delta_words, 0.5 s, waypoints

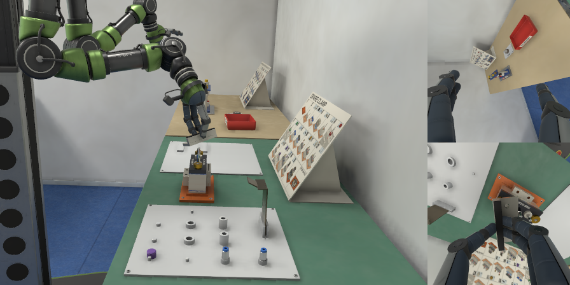R -26 286 1073, 23 97 2, -53 11 84, 5, tips 0 -10 144, 12 12 146, -12 11 147. L -182 93 1803, 55 50 67, -32 87 -38, 126, tips 0 75 145, 12 -74 147, -12 -74 147. Base. Camera 1282, 1 28 96, 100 -4 0

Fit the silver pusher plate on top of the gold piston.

R right 10 up 5 away 40 tipnear 5 ccw 45 tipleft 14 close 5t500521489i500480489m500478489 L tipaway 0 B500500500
